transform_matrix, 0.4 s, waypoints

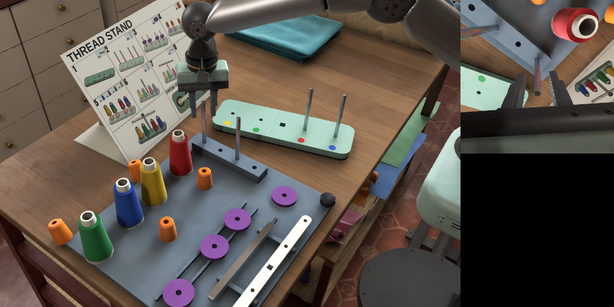R 627 340 132, 0 0 -100, 71 71 0, 34. Base. Camera 98 969 762, 43 -60 -68, -81 -59 1
matrix: -0.708 0.706 0.001 0.627 0.706 0.708 0.003 0.340 0.001 0.003 -1.000 0.132; gripper: 0.034
base: 0.000 0.000 0.000

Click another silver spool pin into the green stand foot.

matrix: -0.708 0.706 0.003 0.627 0.706 0.708 0.004 0.340 0.001 0.004 -1.000 0.125
